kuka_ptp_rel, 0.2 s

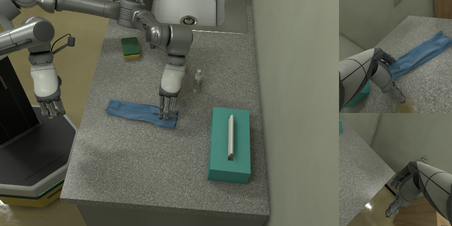R joints 113 25 -81 86 -100 101 -69, 562 85 156, 0 -1 -100, 87 -50 1, 58, tips 8 -12 132, 25 62 135, 7 61 135, -11 62 132. L joints 43 60 -15 92 85 -85 -25, 677 408 38, -2 2 -100, -62 78 3, 104, tips 9 10 133, 25 -112 135, 6 -112 135, -11 -105 131. Torso joints 649. Camera 1247 -91 1003, -44 40 -81, 65 76 2

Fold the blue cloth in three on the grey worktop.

R: GRIP(57.8)
L: PTP_REL {A1 -0.05, A2 -0.06, A3 -0.04, A4 -0.16, A5 -0.06, A6 0.09, A7 -0.17}
L: GRIP(103.2)
L: SET_index({index_x 0.0, index_y 1.1, index_z 0.2})
L: SET_ring({ring_x 0.0, ring_y -3.2, ring_z 0.0})
